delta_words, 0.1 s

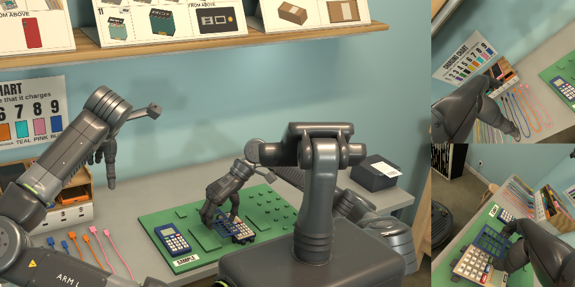R 65 808 1088, -1 100 -1, -87 -2 -49, 55, tips 16 12 124, 23 82 125, 6 81 126, -10 41 60, -21 40 54. L -215 561 915, 0 100 0, 49 0 -87, 96, tips 15 12 123, 21 -106 124, 4 -106 125, -13 -107 122, -28 -104 102. Base. Camera 864, 3 46 89, 100 -6 0

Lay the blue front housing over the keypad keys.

R right 33 down 2 away 16 tipaway 0 close 15t500504500i500499500m500497500r500500500l500500500 L right 0 tipaway 0 B500500500
